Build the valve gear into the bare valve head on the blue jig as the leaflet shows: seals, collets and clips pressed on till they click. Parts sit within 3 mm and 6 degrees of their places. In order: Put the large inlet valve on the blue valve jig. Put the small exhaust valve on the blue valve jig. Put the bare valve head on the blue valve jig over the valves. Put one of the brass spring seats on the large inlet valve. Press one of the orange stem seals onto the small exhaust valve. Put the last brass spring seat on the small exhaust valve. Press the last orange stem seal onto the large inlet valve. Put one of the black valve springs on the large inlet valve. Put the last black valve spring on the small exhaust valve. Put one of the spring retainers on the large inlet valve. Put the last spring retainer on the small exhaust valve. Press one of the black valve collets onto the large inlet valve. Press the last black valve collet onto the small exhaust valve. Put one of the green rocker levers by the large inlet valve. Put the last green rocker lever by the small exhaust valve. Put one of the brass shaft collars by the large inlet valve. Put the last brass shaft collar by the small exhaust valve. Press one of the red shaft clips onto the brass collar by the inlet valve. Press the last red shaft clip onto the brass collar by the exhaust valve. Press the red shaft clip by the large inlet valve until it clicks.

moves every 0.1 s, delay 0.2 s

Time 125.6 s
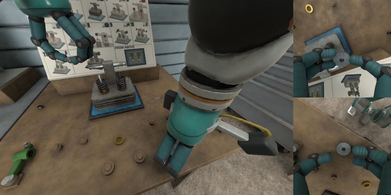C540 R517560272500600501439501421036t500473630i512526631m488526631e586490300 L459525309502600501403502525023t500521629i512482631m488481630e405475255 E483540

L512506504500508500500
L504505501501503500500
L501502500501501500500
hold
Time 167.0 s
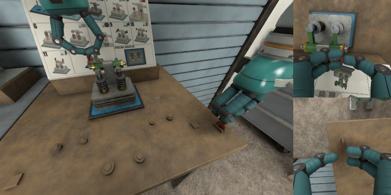C540 R552553288500600500405500468015t500483630i512515631m488515631e625483277 L458524320505600503405506469000t500509629i512493631m488493630e412477259 E483540

hold
hold
R501502500 L500502500
R501505501 L499504500
R502510501 L499506500
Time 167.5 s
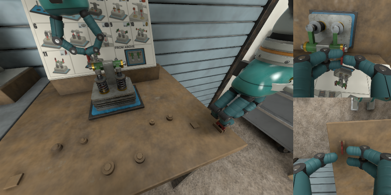C540 R552554288500600500405500468015t500483630i512515631m488515631e625483276 L458525320506600503405506469000t500509629i512493631m488493630e412477259 E483540

R502513501501499500500 L500507500
R501514500 L501507500
R500513500t500504500i500495500m500496500 L501506500
R500509500t500505500m500495500 L501505500
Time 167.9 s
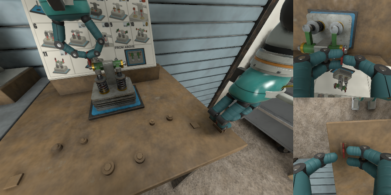C540 R553559288500600500405500467015t500483630i512515631m488515631e625486276 L458527320505600502405506469000t500509629i512493631m488493630e412479259 E483540

R500505500t500505500i500494499m500495500 L500505500
Rt500504500i500494499m500495500 L500504500
Rt500503500i500495500m500495500
Rt500504500i500495500m500495500
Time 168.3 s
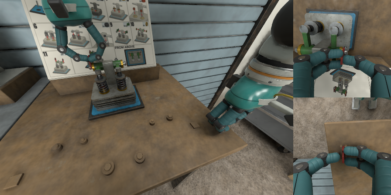C540 R553562288500600501405500467004t500488630i512509631m488510631e625487275 L458530320505600502405506469000t500509629i512493631m488493630e412480259 E483540

Rt500504500i500501500m500501500
Rt500500499i500498499m500499499
Rt500502497i500496497m500496497
R501498500t500504496i500493496m500493496
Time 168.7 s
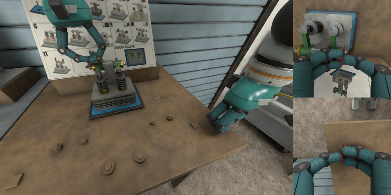C540 R553562288500600501405500467001t500491630i512509631m488509631e625487276 L458530320505600502405506469000t500509629i512493631m488493630e412480259 E483540

R501494500
R501489501t500505497m500494497
R501487501
R501488500
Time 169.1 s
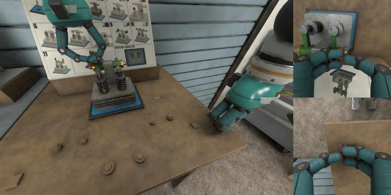C540 R553559288500600501405500467000t500491629i512508631m488508630e625486276 L458530320505600502405506469000t500509629i512493631m488493630e412480259 E483540

R500491500
hold
hold
hold
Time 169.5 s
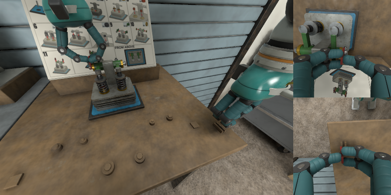C540 R553556288500600501405500467000t500491629i512507630m488507630e626484276 L458530320505600502405506469000t500509629i512493631m488493630e412480259 E483540

L500501500500501499500
L499501500500501497500
L498502500501500495500
L498503500501499495500
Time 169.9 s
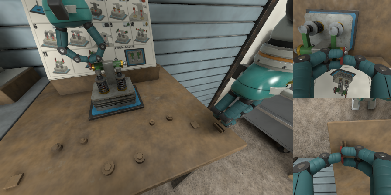C540 R553556288500600501405500467000t500491629i512507630m488507630e625484276 L458530320507600503405508470000t500509629i512493631m488493630e411481258 E483540

L499504500501500496500
L500504500
L500504500500500499500
L500504500
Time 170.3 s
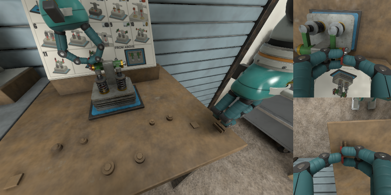C540 R553556288500600501405500467000t500491629i512507630m488507630e625484276 L458531320513599504406514470000t500509629i512493631m488493630e409483257 E483540

hold
hold
hold
R496493503 L500502500t500498499i500503499m500503499
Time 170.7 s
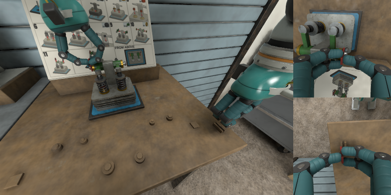C540 R553556288500600501405500467000t500491629i512507630m488507630e625484276 L458531321514599504406514470000t500509629i512494630m488493630e409483256 E483540

R491485506e493494510 L500501500t500499500i500501500m500500501
R481477511 Lt500502500i500498500m500498500
R473473515 L500500500t500503500i500497500m500497500
R466472520 L499496500t500504500i500495500m500495500
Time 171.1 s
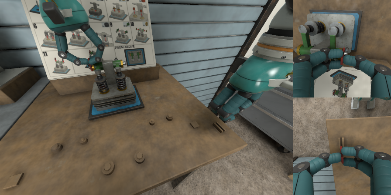C540 R549550290500600501405500468000t500491629i512507630m488507630e622482280 L458531320514599504406514470000t500510629i512493630m488493630e409483257 E483540

R462473522499500500500 L498491498t500500499i500499500m500499500
R460475522 L495486491500502501500t500507500i500491500m500492500
R460477522 L490485482500505502500t500515501i500484500m500484500
R459479523 L483490471500508503500t500520502i500479500m500479500
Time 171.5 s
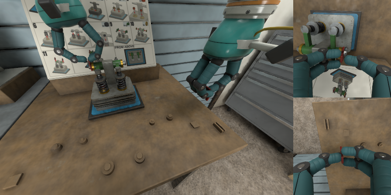C540 R533538299500600500405500467000t500491629i512507630m488507630e607484292 L457528319513599504405513471007t500513629i512489630m488489630e407481256 E483540

R458480524 L477497461499511505500e470496477
R456480525 L474503456499513506500e468496473
R456481524 L474505456499514506500i500497500m500497500
R456484524500500501500e457481514 L475507458498513505500
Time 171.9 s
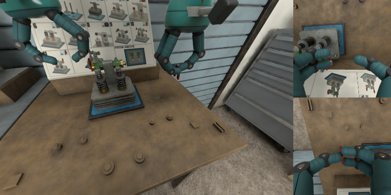C540 R514529309500600500405500468000t500491629i512507630m488507630e588482301 L448525303507600503401507485045t500532631i512469630m488469630e395480247 E483540

R457486524e458478511 L478505462498510504500t500500499
R457488525 L483503471499507503500
R457491524 L488502481499505502500
R461498522 L494501491
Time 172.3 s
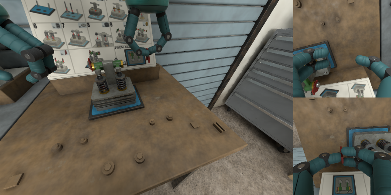C540 R495523320500600499405500468000t500491629i512507630m488507630e568475306 L439528287500600501400500501047t500533630i512469630m488469630e385479235 E483540

R468505519
R480509513
R490509506
R496506502
